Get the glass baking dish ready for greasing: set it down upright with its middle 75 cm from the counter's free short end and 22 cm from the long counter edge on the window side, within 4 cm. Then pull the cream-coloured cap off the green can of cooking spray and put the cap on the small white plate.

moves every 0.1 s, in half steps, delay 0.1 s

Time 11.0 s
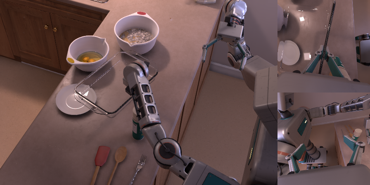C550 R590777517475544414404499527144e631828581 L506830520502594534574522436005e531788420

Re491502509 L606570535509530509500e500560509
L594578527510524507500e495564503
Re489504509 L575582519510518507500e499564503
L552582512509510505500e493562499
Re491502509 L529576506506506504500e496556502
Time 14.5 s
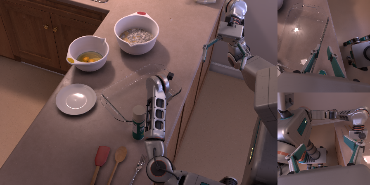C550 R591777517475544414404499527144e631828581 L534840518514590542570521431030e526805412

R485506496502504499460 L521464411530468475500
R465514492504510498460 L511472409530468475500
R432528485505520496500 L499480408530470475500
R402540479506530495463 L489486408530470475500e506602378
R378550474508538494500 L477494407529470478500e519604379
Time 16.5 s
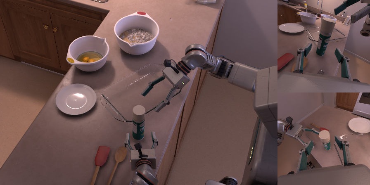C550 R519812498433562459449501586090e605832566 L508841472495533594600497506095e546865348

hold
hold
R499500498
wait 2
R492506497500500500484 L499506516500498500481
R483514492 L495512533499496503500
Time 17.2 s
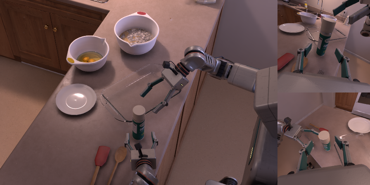C550 R518813497432561460450500586090e604833566 L508841472495533594600497507095e546865348

R469526486 L492520559497496503500
R460536479e490506487 L489526578497496503500
R454540477 L489530586497496503500
R455542474 L491532586
R461534478 L493526571
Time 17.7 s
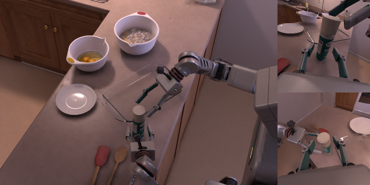C550 R511819494432562460449500586074e602834563 L507845485492534594600499509076e545866357

R470526483 L494520553
R482516490 L497512532
hold
hold
R500500500500502500460 L500500500500500500460
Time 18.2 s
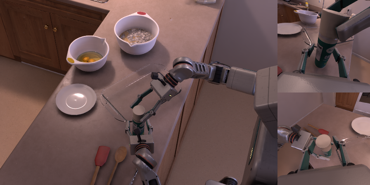C550 R506823491432562460449501586074e600836560 L506849494491534594600500510076e545866366

R500500500500500500460 L500500500500500500460
R500500500500500500460 L500500500500500500460
L498500501500500500460
L500500500500500500460
R500500500500500500460 L498500501500500500490
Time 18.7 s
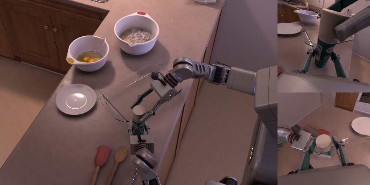C550 R506823491432562460450501586060e600836560 L506849494491534593600500510050e545866366

R500500500500500500460 L500500500500500500490
R500500500500500500490 L500500500500500500490
R500500500500500500490
R500500500500500500490
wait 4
R500496500
R500490500
R500478500
R500462500
R502444499
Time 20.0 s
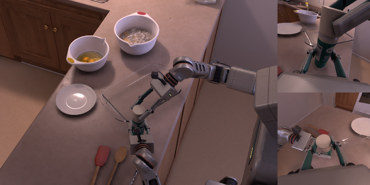C550 R506821491432561460450500586053e600835560 L506849494491534593600500510050e545866366

R500432500
R500430500
R500440500
R500462500
hold
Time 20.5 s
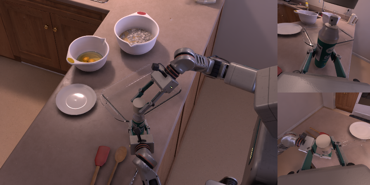C550 R506809491432562460450500586053e596826561 L506849494491534593600500510050e545866366

hold
R500498500
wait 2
R486502508500504500500 L500500500500500500540
R470504520500510500500e499482507 L500500500500500500540
R441506540500520500500e494474505 L500500500500500500540
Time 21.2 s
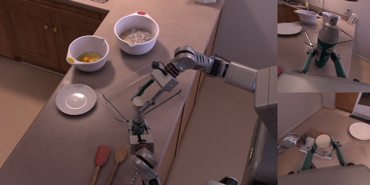C550 R506807491432561460450500587053e595825561 L506849494491534593600500510050e545866366

R419508559500530500500e493462510 L500500500500500500531
R399512573501536502500e490454507
R389516580501540502500e488442508 L499498498
R384522584501540502500e483444501 L501494488
R384528584501538502500e480446496 L501488473
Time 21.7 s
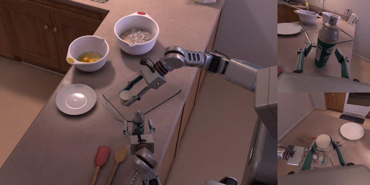C550 R491809502426562473467501594053e593817562 L506849494491534593600500510095e545866366

R386538583501536502500e475464483 L503478450e503502463
R387546580501534502500e472468478 L507468429
R393556578501530502500e468482469 L509460410
R396564576501528502500e467484467 L510456403
R399572573501524502500e466496459 L510454401
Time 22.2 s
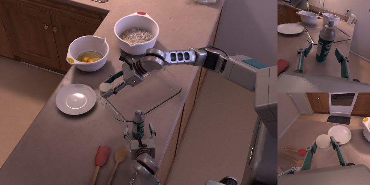C550 R468817518422562492490500600053e588809559 L507844484491534593600500510094e545866358

R401578572501522502500e462498451 L509458405
R404584568501520502500e458502442 L508466422
R409588566501520502500e456506432 L506474442
R417592560501518502500e453514422 L505486467
R426594554501516502500
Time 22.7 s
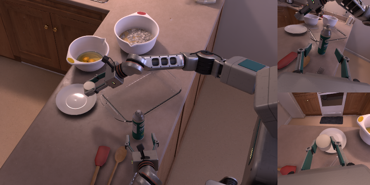C550 R448832532422562503505500600053e580808549 L509836466491534593600500510094e545863344

R443598539501512502500 L500496496
R457600526501510502500
R474596514
R485588507 L500500500
R495572503
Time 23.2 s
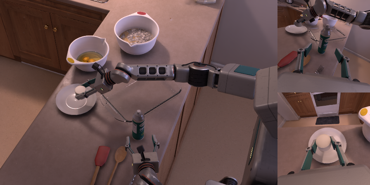C550 R437850541422562510513501599053e573811534 L509835464491535593600500510094e545863343

R498552501
R497532499
R499520498
hold
hold
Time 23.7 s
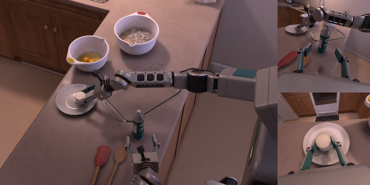C550 R436861541422561510514500599053e571815529 L509835464491535593600500510094e545863343

hold
R500500500
hold
hold
R500500500500500500526
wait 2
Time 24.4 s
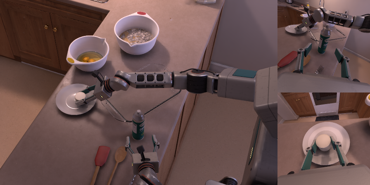C550 R436861541422561510514500599058e571815528 L509836464491535593600500510094e545863343

R500500500
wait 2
R504494500
R513482499
R527464496
R542442496
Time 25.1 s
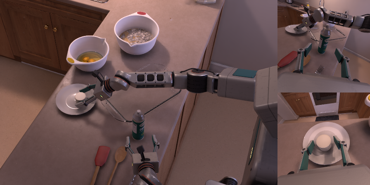C550 R437861541422561511514500599080e572815530 L509836464491534593600500510094e545863343

R556424492e548480604
R562410491
R567402491
R567400491
R558404493
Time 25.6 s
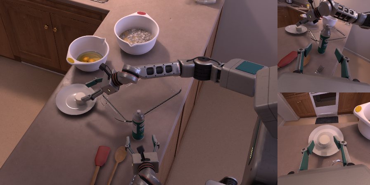C550 R446846539421561511514500599080e580812548 L509835464491534593600500509095e545863342

R548420494
R532444494
hold
hold
hold
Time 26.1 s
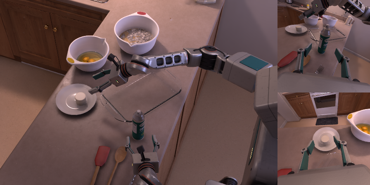C550 R455831538422561511514500599080e586806557 L509836464491534593600500509094e545863343

R500498500
hold
hold
hold
hold
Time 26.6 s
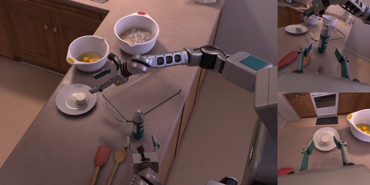C550 R456831538422561511514500599080e586805557 L509836464491535593600500510094e545863343

hold
hold
hold
hold
hold
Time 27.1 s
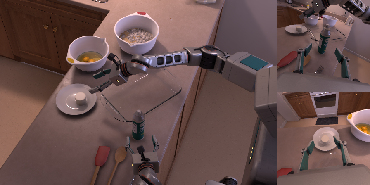C550 R456831538422561511514500599080e586805557 L509836464491535593600500510094e545863343

done
